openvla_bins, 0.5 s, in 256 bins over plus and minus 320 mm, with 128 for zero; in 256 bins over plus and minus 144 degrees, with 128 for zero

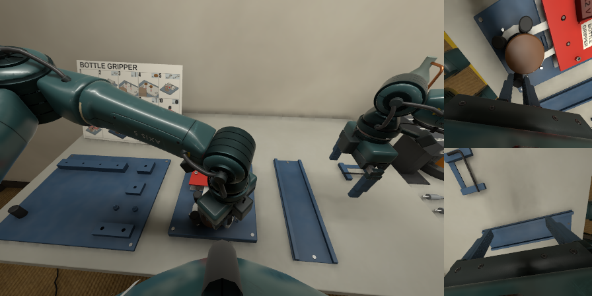R 311 63 443, 0 74 67, -9 66 -74, 110. L 12 151 391, 1 68 73, 70 -53 48, 19. Base. Head 0 42. Camera 1280, 0 -74 -67

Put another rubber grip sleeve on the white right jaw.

128 128 128 128 128 128 255 130 132 132 128 127 127 0 128 128 128 128 128
